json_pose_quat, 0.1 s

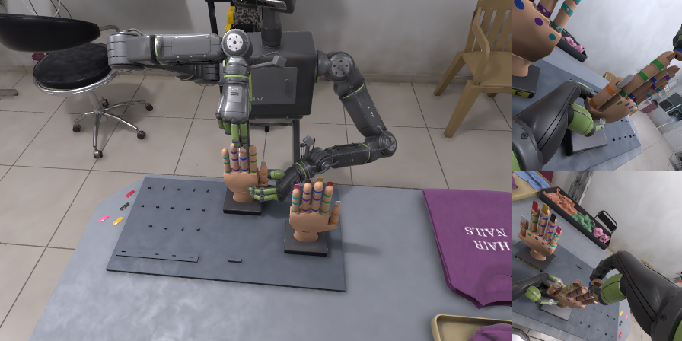R 413 -80 295, 8 -2 -100, 99 -8 8, 9, tips 15 34 123, 23 56 124, 7 61 125, -10 43 56, -22 42 51. L 410 -58 103, -9 -99 -15, -100 9 -1, 22, tips 15 -29 124, 23 -66 126, 7 -66 125, -11 -43 56, -22 -41 51. Base. Camera 1028 -11 871, -66 -4 -75, -2 100 -4
{"right": {"position": [0.413, -0.080, 0.295], "rotation": [0.034, 0.736, 0.676, 0.023], "gripper": 0.009, "thumb": [0.015, 0.034, 0.123], "index": [0.023, 0.056, 0.124], "middle": [0.007, 0.061, 0.125], "ring": [-0.010, 0.043, 0.056], "little": [-0.022, 0.042, 0.051]}, "left": {"position": [0.410, -0.058, 0.103], "rotation": [0.479, 0.508, -0.561, 0.444], "gripper": 0.022, "thumb": [0.015, -0.029, 0.124], "index": [0.023, -0.066, 0.126], "middle": [0.007, -0.066, 0.125], "ring": [-0.011, -0.043, 0.056], "little": [-0.022, -0.041, 0.051]}, "base": [0.000, 0.000, 0.000]}

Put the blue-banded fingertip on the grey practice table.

{"right": {"position": [0.443, -0.092, 0.298], "rotation": [0.028, 0.739, 0.673, 0.015], "gripper": 0.000, "thumb": [0.015, 0.047, 0.119], "index": [0.022, 0.053, 0.123], "middle": [0.006, 0.050, 0.121], "little": [-0.021, 0.041, 0.051]}, "left": {"position": [0.410, -0.058, 0.100], "rotation": [0.479, 0.509, -0.563, 0.442], "gripper": 0.007, "thumb": [0.015, -0.057, 0.113], "index": [0.021, -0.048, 0.120], "middle": [0.006, -0.051, 0.119]}}
